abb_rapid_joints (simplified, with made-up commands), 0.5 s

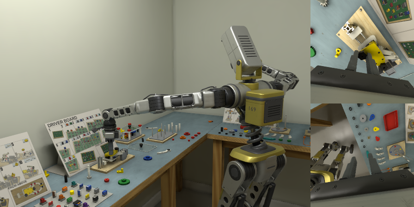R joints 99 75 -70 112 -76 115 18, 353 -353 321, 0 0 -100, 38 -92 0, 33. L joints 84 72 -105 42 -76 75 -147, 388 660 85, 0 0 -100, 90 -43 0, 23. Torso joints 448. Base. Camera -1015 1187 629, 85 -49 -19, -50 -86 -2
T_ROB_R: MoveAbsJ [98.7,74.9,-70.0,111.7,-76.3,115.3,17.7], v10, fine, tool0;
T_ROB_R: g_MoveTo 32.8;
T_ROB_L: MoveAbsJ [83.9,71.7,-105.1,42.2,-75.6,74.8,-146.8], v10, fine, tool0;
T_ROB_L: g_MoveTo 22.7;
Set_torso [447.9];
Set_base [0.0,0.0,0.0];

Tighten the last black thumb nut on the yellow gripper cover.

T_ROB_L: MoveAbsJ [83.3,72.4,-104.1,43.5,-76.7,74.3,-161.0], v20, fine, tool0;
T_ROB_L: g_MoveTo 32.7;
Set_base [0.1,0.0,0.0];
